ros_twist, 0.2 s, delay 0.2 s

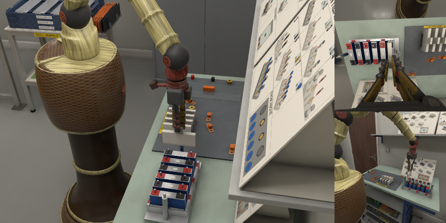R 521 -419 227, -1 1 -100, 6 100 1, 9. Base. Camera 706 -1544 1136, -16 79 -59, 99 16 -4

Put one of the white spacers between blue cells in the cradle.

twist: {linear: {x: 0.002, y: -0.002, z: -0.061}, angular: {x: 0.00, y: 0.00, z: 0.00}}
gripper: {position: 0.000}
cmd_vel: {linear: {x: 0.000, y: 0.000}, angular: {z: 0.00}}
